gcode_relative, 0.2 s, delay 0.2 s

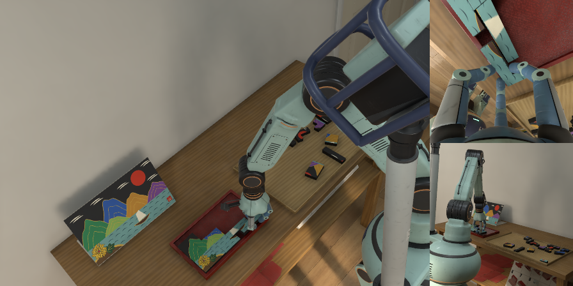R 338 245 42, 3 1 -100, 49 -87 1, 25, tips 0 -20 146, 22 12 147, -15 7 146. Base. Camera -226 748 1221, 56 -40 -73, -69 -71 -13

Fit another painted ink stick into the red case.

G91 G1 X-0.6 Y-0.4 Z-0.1 A0.0 B0.0 C0.0 S9.6
